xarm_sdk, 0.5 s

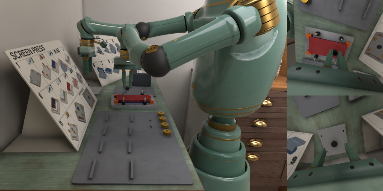R 639 -180 110, 0 0 -100, 7 100 0, 61. L 442 -9 88, -1 1 -100, 100 5 -1, 15. Base. Camera 429 876 334, -6 -95 -31, -100 5 5
right.set_servo_cartesian([639.1, -179.6, 110.3, -180.0, 0.1, 176.1])
right.set_gripper_position(468)
left.set_servo_cartesian([441.7, -8.8, 87.5, -179.5, -0.7, 92.7])
left.set_gripper_position(118)
base.move(0.0, 0.0, 0.0)

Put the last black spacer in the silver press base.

right.set_servo_cartesian([639.1, -179.4, 110.9, -180.0, 0.1, 176.1])
left.set_servo_cartesian([461.9, -74.7, 76.1, -180.0, 0.3, 93.2])
left.set_gripper_position(97)
base.move(0.1, 0.0, 0.0)
